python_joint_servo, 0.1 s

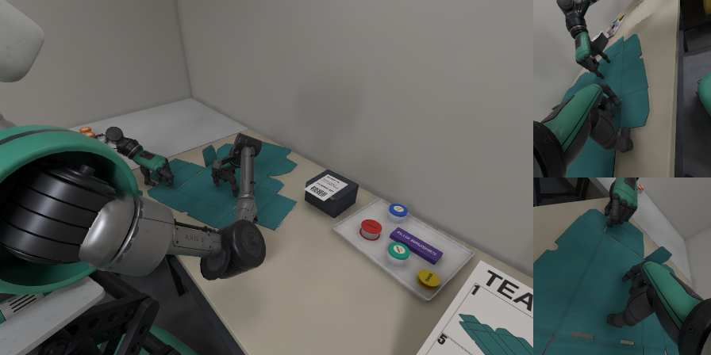R joints 47 22 -37 83 66 -77 -47, 532 -46 16, 1 1 -100, 18 98 1, 51, tips 15 0 124, 15 88 125, 6 44 73, -10 41 65, -21 40 58. L joints 16 39 -13 108 76 -73 -53, 443 165 2, 5 -15 -99, -29 94 -16, 30, tips 15 -15 107, 16 -76 107, 6 -44 74, -10 -40 66, -22 -39 60. Torso joints 221. Base. Camera -36 -558 576, 70 43 -57, 51 -86 -2
right.servo_j([0.825, 0.379, -0.654, 1.457, 1.153, -1.349, -0.828])
right.gripper.move(0.051)
right.move_thumb(0.015, 0.000, 0.124)
right.move_index(0.015, 0.088, 0.125)
right.move_middle(0.006, 0.044, 0.073)
right.move_ring(-0.010, 0.041, 0.065)
right.move_little(-0.021, 0.040, 0.058)
left.servo_j([0.273, 0.676, -0.233, 1.881, 1.325, -1.269, -0.918])
left.gripper.move(0.030)
left.move_thumb(0.015, -0.015, 0.107)
left.move_index(0.016, -0.076, 0.107)
left.move_middle(0.006, -0.044, 0.074)
left.move_ring(-0.010, -0.040, 0.066)
left.move_little(-0.022, -0.039, 0.060)
torso.move(0.221)
base.move(0.000, 0.000, 0.000)

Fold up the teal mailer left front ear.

right.servo_j([0.817, 0.373, -0.666, 1.426, 1.142, -1.338, -0.842])
right.gripper.move(0.050)
right.move_thumb(0.015, 0.003, 0.124)
right.move_index(0.015, 0.090, 0.126)
left.servo_j([0.285, 0.669, -0.239, 1.882, 1.326, -1.270, -0.908])
left.gripper.move(0.015)
left.move_thumb(0.019, -0.020, 0.105)
left.move_middle(0.006, -0.044, 0.073)
left.move_little(-0.021, -0.039, 0.060)
torso.move(0.220)
